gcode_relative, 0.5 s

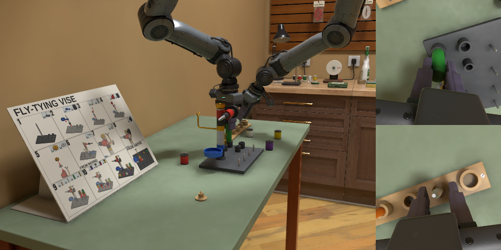R 584 -146 62, 40 28 -87, 58 -82 0, 31. L 340 32 93, 0 0 -100, -95 -30 0, 21. Base. Camera -839 594 424, 92 -32 -24, -33 -94 -3

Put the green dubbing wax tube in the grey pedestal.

T2 G91 G1 X-2.1 Y0.6 Z-10.3 A0.0 B0.0 C0.0 S16.1
